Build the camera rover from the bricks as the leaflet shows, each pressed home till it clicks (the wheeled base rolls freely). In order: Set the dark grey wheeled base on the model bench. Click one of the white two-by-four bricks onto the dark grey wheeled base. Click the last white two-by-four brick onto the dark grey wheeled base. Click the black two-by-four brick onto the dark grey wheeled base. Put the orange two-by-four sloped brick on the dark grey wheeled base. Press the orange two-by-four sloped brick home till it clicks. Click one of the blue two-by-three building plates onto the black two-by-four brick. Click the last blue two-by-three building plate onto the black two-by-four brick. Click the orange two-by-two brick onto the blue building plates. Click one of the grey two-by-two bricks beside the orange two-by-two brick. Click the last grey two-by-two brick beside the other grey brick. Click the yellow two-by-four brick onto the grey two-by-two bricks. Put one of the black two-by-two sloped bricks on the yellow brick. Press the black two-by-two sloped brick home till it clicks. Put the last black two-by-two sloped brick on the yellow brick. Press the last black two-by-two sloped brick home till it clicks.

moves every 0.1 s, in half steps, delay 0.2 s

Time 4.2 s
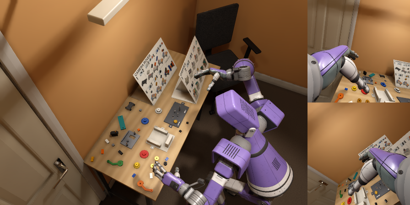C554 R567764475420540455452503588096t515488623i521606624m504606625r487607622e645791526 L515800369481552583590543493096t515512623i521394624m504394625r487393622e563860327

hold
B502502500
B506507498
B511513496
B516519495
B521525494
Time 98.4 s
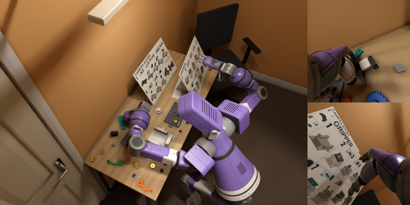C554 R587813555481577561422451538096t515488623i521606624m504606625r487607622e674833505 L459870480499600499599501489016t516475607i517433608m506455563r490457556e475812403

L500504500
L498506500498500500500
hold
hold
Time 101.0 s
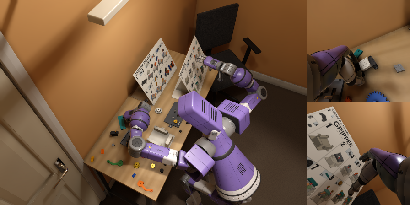C554 R587813555481577561422451538096t515488623i521606624m504606625r487607622e674833505 L459870480499600500599501487016t516475607i517433608m506455563r490457556e475812402

hold
hold
hold
hold
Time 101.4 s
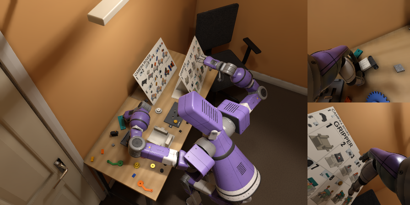C554 R587813555481577561422451538096t515488623i521606624m504606625r487607622e674833505 L459870480499600500599501487016t516475607i517433608m506455563r490457556e475813402

Lt501494498i501507497
Lt499500500i500501500
Lt500501500i500499500
L498504500t500502500i500498500
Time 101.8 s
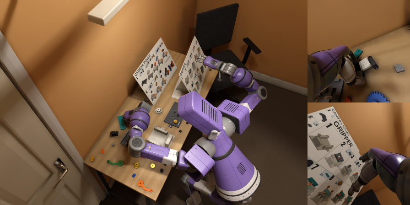C554 R587813555481577561422451538096t515488623i521606624m504606625r487607622e674833505 L459870480499600500599501487016t516475607i517433608m506455563r490457556e475813402

Lt500503500i500498500
Lt500503500i500497500
Lt499505500i499496500m500501504r500502504
Lt500502500m500502507r500503506
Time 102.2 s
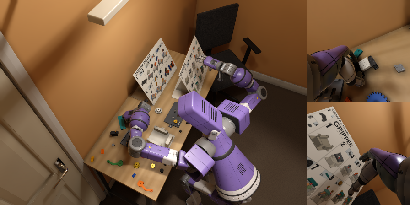C554 R587813555481577561422451538096t515488623i521606624m504606625r487607622e674833505 L458870480499600500599501487020t516478607i517430608m506455563r490457556e475813402

Lm500502507r500503507
Lt501499500m500500506r500501505
Lm500499504r500500504
Lm500499503
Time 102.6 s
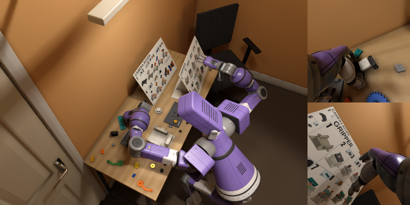C554 R587813555481577561422451538096t515488623i521606624m504606625r487607622e674833505 L458870480499600500599501487023t516480607i516427608m506458570r490460563e475813402

hold
Lm500500501
L500498500
L500494500
L500488500
L500484500
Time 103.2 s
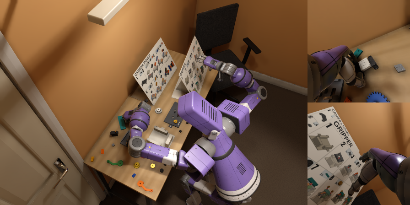C554 R587813555481577561422451538096t515488623i521606624m504606625r487607622e674833505 L458870480499600500599501487023t517480607i516427608m506457574r490460566e475813402

L499484496
L500488492
L500494492
hold
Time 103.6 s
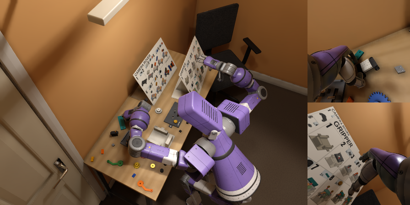C554 R587813555481577561422451538096t515488623i521606624m504606625r487607622e674833505 L458867480499600500599501487023t517480607i516427608m506457574r490460566e475812401

L500500500
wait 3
L500500502t500501500i500499500
L499500506500502498500
L498500508
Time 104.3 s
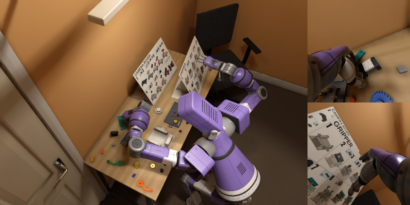C554 R587813555481577561422451538096t515488623i521606624m504606625r487607622e674833505 L458866479499600500599501487023t517480607i516427608m506457574r490460566e475811400

L499500506
L499504504
L500510502e501498504
L500512500
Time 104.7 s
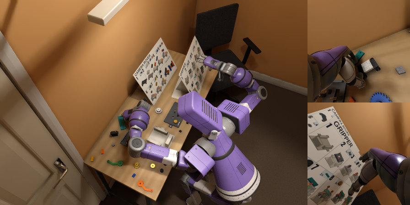C554 R587813555481577561422451538096t515488623i521606624m504606625r487607622e674833505 L458866480500600500599500486025t517481607i516426608m506457574r490460566e475811401

L500512498
L500512498
L500508500
hold
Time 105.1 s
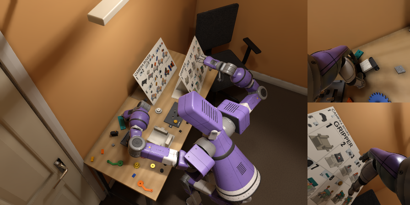C554 R587813555481577561422451538096t515488623i521606624m504606625r487607622e674833505 L458869480500600500599500486025t517481607i516426608m506457574r490460566e475812402

hold
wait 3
Lt501495500i501506500
Lt500495500
Li501506500
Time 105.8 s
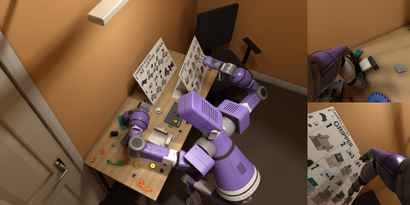C554 R587813555481577561422451538096t515488623i521606624m504606625r487607622e674833505 L458870480500600500599500486024t517481607i516426608m506457574r490460566e475812402

Lt500497500i500506500
Lt500502499i500501499
Lt500498498i501504497m500500499r500500499
Lt501492497i502508496m500500497r500500497
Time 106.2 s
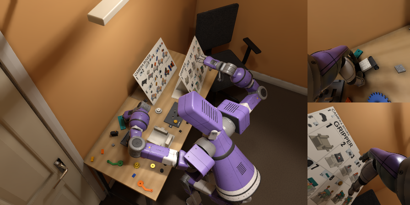C554 R587813555481577561422451538096t515488623i521606624m504606625r487607622e674833505 L458870480500600500599500486017t517476607i517433609m506457574r490460566e475812402

Lt501489497i502510496
Lm500500497r500500497
Lt501489496i502512495m500500497r500500497
Lm500500497
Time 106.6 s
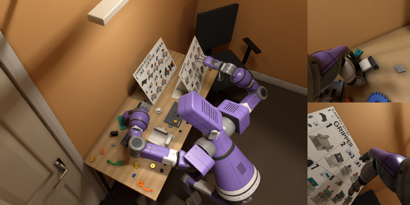C554 R587813555481577561422451538096t515488623i521606624m504606625r487607622e674833505 L458870480500600500599500486016t517476606i518433607m506457571r490460563e475812402

Li501513495m500500497r500499497
hold
Lt500489496m500500497r500499497
hold
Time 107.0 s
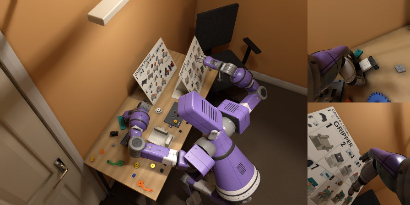C554 R587813555481577561422451538096t515488623i521606624m504606625r487607622e674833505 L458870480500600500599500486015t518475607i517433608m506457567r490459559e475812402

Lm500500497r500499498
L500498500
hold
L500498500m500498499r500499499
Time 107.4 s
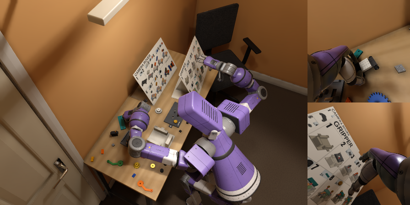C554 R587813555481577561422451538096t515488623i521606624m504606625r487607622e674833505 L458870480500600500599500486015t518475607i517433608m506456564r490458556e475812402

hold
hold
L502500498500504500500
L503500497498506502500
L503500497
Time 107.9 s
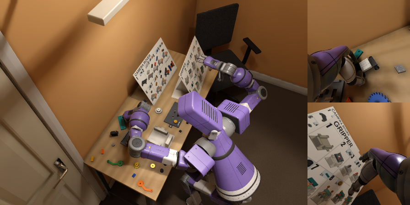C554 R587813555481577561422451538096t515488623i521606624m504606625r487607622e674833505 L458869480500600500599500486016t518475607i517433608m506455563r490457555e475812402

L502500498500502500500
L500500500
hold
hold
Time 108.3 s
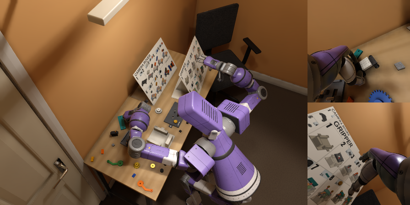C554 R587813555481577561422451538096t515488623i521606624m504606625r487607622e674833505 L458869480499600499599500483016t518475607i517433608m506455563r490457555e475812401

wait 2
L500502502498500500500
L501504504498500502500
hold
L500502502
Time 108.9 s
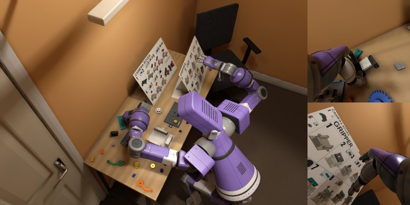C554 R587813555481577561422451538096t515488623i521606624m504606625r487607622e674833505 L458870480500600499599500483016t518475607i517433608m506455563r490457555e475812401

hold
L500504500
L498506500
hold
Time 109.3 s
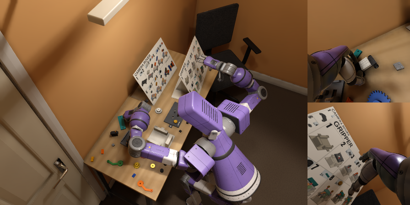C554 R587813555481577561422451538096t515488623i521606624m504606625r487607622e674833505 L459870480499600498599501483016t518475607i517433608m506455563r490457555e475812402

Lt499489496
hold
hold
hold
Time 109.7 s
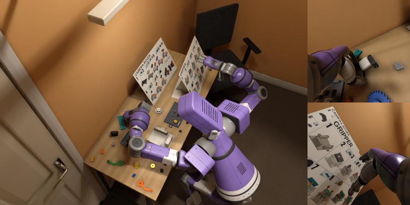C554 R587813555481577561422451538096t515488623i521606624m504606625r487607622e674833505 L458870480499600498599501483016t517475607i517433608m506455563r490457555e475812402

hold
hold
L498502500
L498500500498500500500
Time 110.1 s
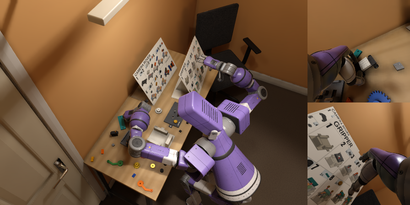C554 R587813555481577561422451538096t515488623i521606624m504606625r487607622e674833505 L458870480499600498599501483016t517475607i517433608m506455563r490457555e475812402

L502500500496496499500
L503500503496494501500
hold
hold
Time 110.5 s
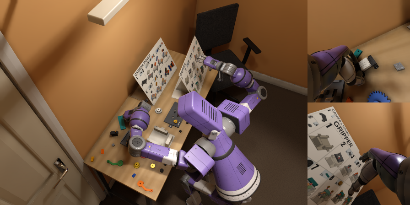C554 R587813555481577561422451538096t515488623i521606624m504606625r487607622e674833505 L459870480499600497599500485016t517475607i517433608m506455563r490457555e475812403

L500502500
L500504500
hold
L498504500
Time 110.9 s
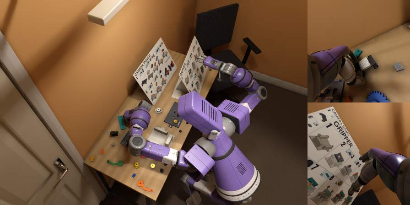C554 R587813555481577561422451538096t515488623i521606624m504606625r487607622e674833505 L459870481498600496599501486016t517475607i517433608m506455563r490457555e476812404

hold
hold
hold
hold
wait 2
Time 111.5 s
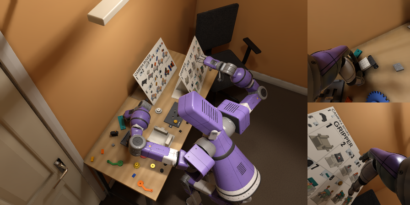C554 R587813555481577561422451538096t515488623i521606624m504606625r487607622e674833505 L459870481498600496599501486016t516475607i517433608m506455563r490457555e476812404

Lt500494498i501507497
Lt501500500i500501500
Lt500501500i500499500
Lt500502500i500498500
Lt499503500i500498500
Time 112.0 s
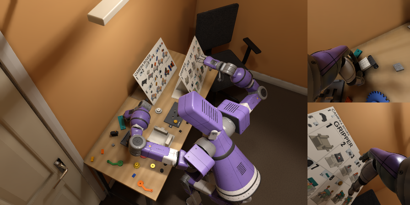C554 R587813555481577561422451538096t515488623i521606624m504606625r487607622e674833505 L459870481498600496599501486017t517475607i517432608m506455563r490457555e476812404

Lt499503500i499497500
Lt499504500i499495500m500501504r500502504
Lt500502500m500502507r500503506
Li500498499m500502507r500502508
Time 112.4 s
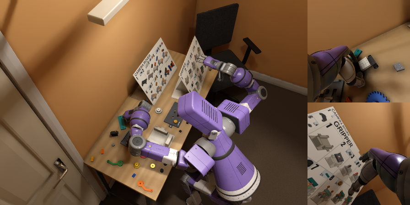C554 R587813555481577561422451538096t515488623i521606624m504606625r487607622e674833505 L458870480498600496599501486022t516479607i517429608m506455563r490457556e476812404

Lt501499500i500500499m500500506
Lm500500505r500500504
hold
hold
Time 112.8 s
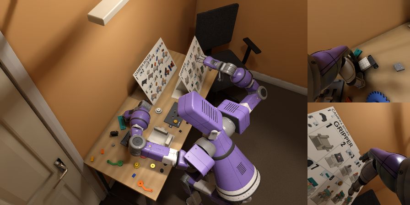C554 R587813555481577561422451538096t515488623i521606624m504606625r487607622e674833505 L458870480498600496599501486024t516480607i516426608m506456572r490460564e476812404

Lr500500501
L500498500
L500494500
L500490500
L500484500
L500482498
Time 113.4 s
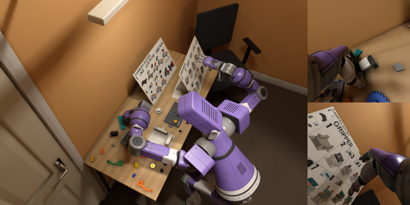C554 R587813555481577561422451538096t515488623i521606624m504606625r487607622e674833505 L458870480498600496599501486023t517479607i516426608m506457574r490460566e476812404

L499488494
L500494492
L499498496
hold
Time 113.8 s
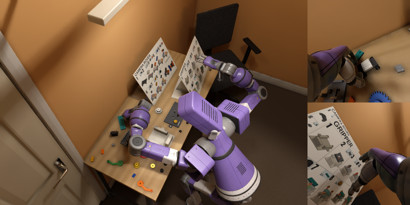C554 R587813555481577561422451538096t515488623i521606624m504606625r487607622e674833505 L458867480498600496599501486023t517479607i516426608m506457574r490460566e476811403

hold
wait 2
L500500502502500498500t500501500
L499500504504500499500
L499500504504500499500
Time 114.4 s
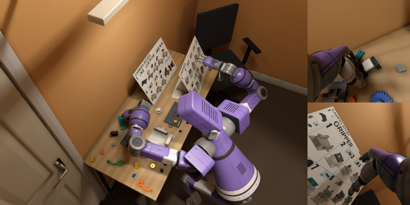C554 R587813555481577561422451538096t515488623i521606624m504606625r487607622e674833505 L458866479499600496599501486023t517479607i516426608m506457574r490460566e475811402

L501502504505500497500
L500506502504500499500
L500510502e500498500
L500512500
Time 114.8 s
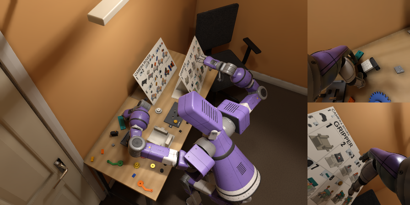C554 R587813555481577561422451538096t515488623i521606624m504606625r487607622e674833505 L458867480500600500599500486024t517480607i516426608m506457574r490460566e475811402

L500510500
L500510500
L500508500
hold
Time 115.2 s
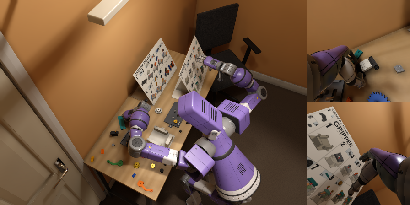C554 R587813555481577561422451538096t515488623i521606624m504606625r487607622e674833505 L458869480500600500599500486024t517480607i516426608m506457574r490460566e475812402

L500502500
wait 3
Lt500494500i500505500
hold
Li500505500
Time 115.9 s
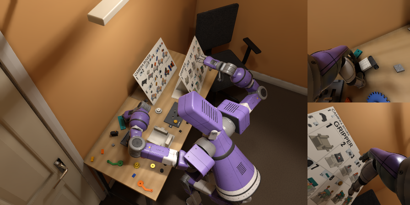C554 R587813555481577561422451538096t515488623i521606624m504606625r487607622e674833505 L458870481500600500599500486024t517480607i516426608m506457574r490460566e475812402

Li501505500
Lt500501499i500502499
Lt500496497i501506497m500500497r500500497
Lt501490496i502509495
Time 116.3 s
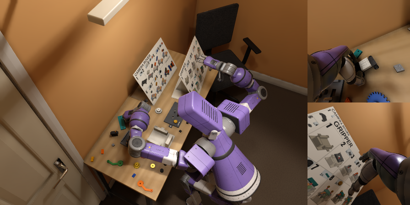C554 R587813555481577561422451538096t515488623i521606624m504606625r487607622e674833505 L458870481500600500599500486016t517475607i517431608m506457574r490460566e475812402

Lm500500497r500500497
Lt501488497i502512496m500500497r500500497
Lm500500497
Lm500500497r500500497
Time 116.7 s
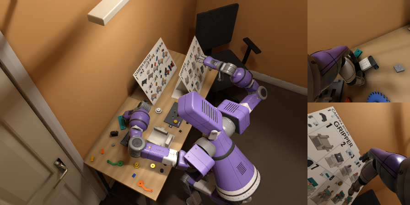C554 R587813555481577561422451538096t515488623i521606624m504606625r487607622e674833505 L458870481500600500599500486016t517475606i518432607m506457571r490460563e475812402

Lm500500497r500499497
hold
Lt501489496m500500497r500499497
L500498500
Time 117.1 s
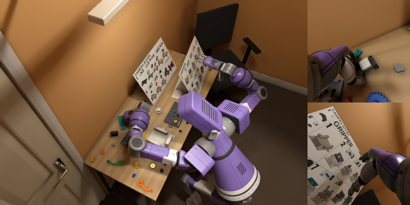C554 R587813555481577561422451538096t515488623i521606624m504606625r487607622e674833505 L458870481500600500599500486015t517474606i517433608m506457567r490459559e475812402

hold
L500498500i502512494m500499498r500499499
L500498500
hold
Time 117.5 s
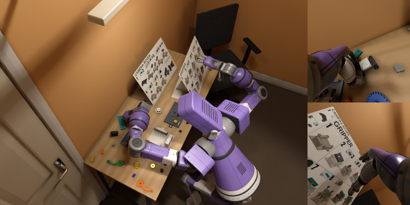C554 R587813555481577561422451538096t515488623i521606624m504606625r487607622e674833505 L458870481500600500599500486014t517474606i517433608m506457564r490458556e475812402

hold
hold
L502500498497500503500
L503500497496500507500
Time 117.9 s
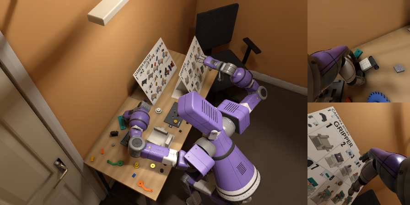C554 R587813555481577561422451538096t515488623i521606624m504606625r487607622e674833505 L458869481500600500599500486015t517474606i517433608m506456563r490457556e475812402

L502500498
hold
hold
hold
